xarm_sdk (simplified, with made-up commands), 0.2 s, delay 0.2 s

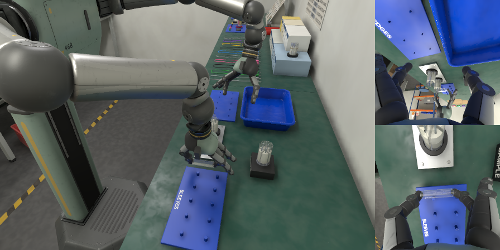R 566 -138 49, 1 24 -97, 100 1 2, 58, tips 0 -40 145, 23 90 139, 0 36 146, -23 87 140. L 643 202 106, -15 -34 -93, 92 -39 0, 105, tips 0 62 145, 23 -102 129, 0 -61 147, -23 -102 129. Base. Camera 664 -664 568, -21 79 -58, 97 24 -3
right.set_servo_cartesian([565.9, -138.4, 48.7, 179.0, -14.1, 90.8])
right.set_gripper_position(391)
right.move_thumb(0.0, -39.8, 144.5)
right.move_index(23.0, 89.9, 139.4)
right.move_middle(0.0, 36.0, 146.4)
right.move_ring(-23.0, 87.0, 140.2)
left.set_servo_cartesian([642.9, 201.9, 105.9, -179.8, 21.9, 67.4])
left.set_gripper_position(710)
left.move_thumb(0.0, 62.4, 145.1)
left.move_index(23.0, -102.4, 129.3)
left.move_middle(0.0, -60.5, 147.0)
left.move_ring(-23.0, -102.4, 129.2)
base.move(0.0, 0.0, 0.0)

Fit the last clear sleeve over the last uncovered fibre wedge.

right.set_servo_cartesian([571.5, -158.8, 49.5, 178.8, -19.8, 90.4])
right.set_gripper_position(291)
right.move_thumb(0.0, -35.4, 144.0)
right.move_index(23.0, 93.3, 136.7)
right.move_middle(0.0, 28.9, 145.7)
right.move_ring(-23.0, 86.9, 140.3)
left.set_servo_cartesian([642.8, 202.1, 105.9, -179.8, 21.9, 67.4])
left.set_gripper_position(715)
left.move_thumb(0.0, 62.8, 145.0)
left.move_index(23.0, -102.3, 129.4)
left.move_middle(0.0, -61.3, 146.9)
left.move_ring(-23.0, -102.3, 129.3)
base.move(-0.1, 0.2, 0.0)
